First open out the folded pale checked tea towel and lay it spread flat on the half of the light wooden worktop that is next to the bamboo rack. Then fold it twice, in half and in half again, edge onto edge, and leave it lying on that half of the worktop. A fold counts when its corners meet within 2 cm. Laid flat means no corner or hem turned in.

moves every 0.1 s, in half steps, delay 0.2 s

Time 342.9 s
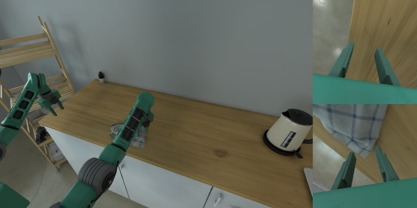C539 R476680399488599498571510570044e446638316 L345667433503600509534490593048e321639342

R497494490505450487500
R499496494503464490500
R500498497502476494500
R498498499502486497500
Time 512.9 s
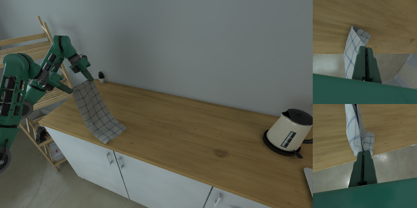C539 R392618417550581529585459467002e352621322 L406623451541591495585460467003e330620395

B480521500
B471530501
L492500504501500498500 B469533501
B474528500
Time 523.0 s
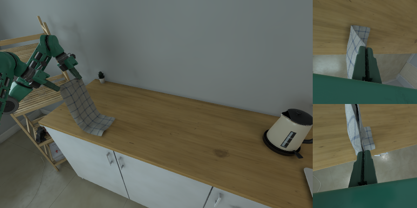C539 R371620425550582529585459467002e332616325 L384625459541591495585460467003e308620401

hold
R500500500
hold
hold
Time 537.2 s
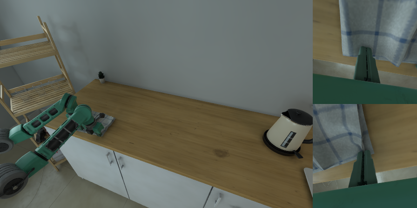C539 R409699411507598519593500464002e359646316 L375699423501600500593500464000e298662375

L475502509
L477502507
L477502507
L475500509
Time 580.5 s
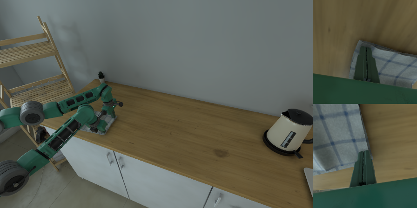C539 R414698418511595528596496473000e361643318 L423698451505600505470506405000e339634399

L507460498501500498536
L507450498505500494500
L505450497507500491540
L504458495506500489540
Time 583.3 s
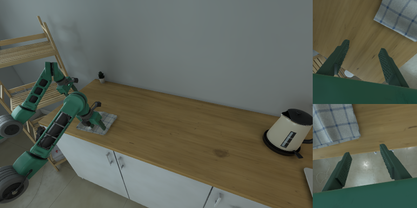C539 R417668400510597524596497473069e363645312 L353663470515597520497520402070e296653392

R503492490497500500500e500504497 L463496512e483488492
L481498505
hold
R500500500
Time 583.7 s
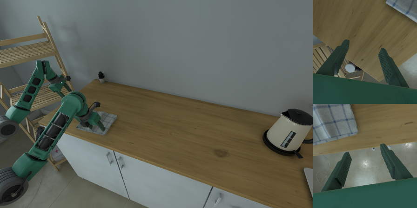C539 R417665397510597523596497473069e364645312 L342662473514597521501521402070e293652391

L500500500
hold
hold
hold
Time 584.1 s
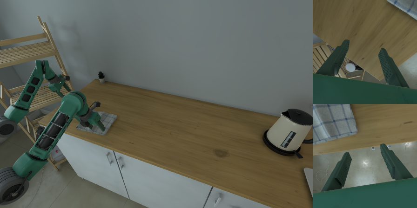C539 R417665397510597523596497473069e364645312 L342662473513597521501521402070e293652391

hold
hold
hold
hold
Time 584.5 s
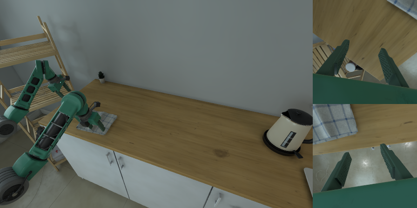C539 R417665397510597523596497473069e364645312 L342662473513597521501521402070e293652391

hold
hold
hold
hold
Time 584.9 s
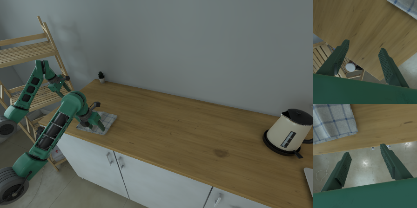C539 R417665397510597523596497473069e364645312 L342662473513597521501521402070e293652391

done
